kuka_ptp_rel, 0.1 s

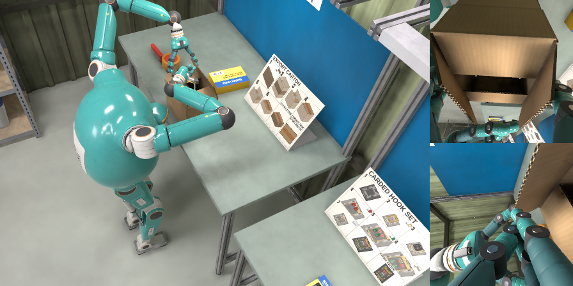R joints 100 32 -78 130 12 -72 -85, 396 165 303, 70 69 -19, -14 -13 -98, 0, tips 0 21 144, 12 20 157, -12 14 157. L joints -32 134 40 106 -27 59 20, 389 229 250, 2 -50 -86, 100 4 0, 125, tips 0 65 149, 12 -79 144, -12 -74 146. Torso joints 486. Base. Camera -226 -1187 1571, 32 54 -78, 89 -44 6

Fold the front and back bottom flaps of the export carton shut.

R: PTP_REL {A1 0.89, A2 0.36, A3 0.83, A4 0.30, A5 1.44, A6 -0.18, A7 -0.17}
R: SET_thumb({thumb_x 0.0, thumb_y 1.8, thumb_z -0.4})
R: SET_middle({middle_x 0.0, middle_y 1.7, middle_z 0.7})
L: GRIP(110.4)
L: SET_thumb({thumb_x 0.0, thumb_y 2.4, thumb_z -1.3})
L: SET_index({index_x 0.0, index_y 1.7, index_z 0.3})
L: SET_middle({middle_x 0.0, middle_y 1.3, middle_z 0.4})
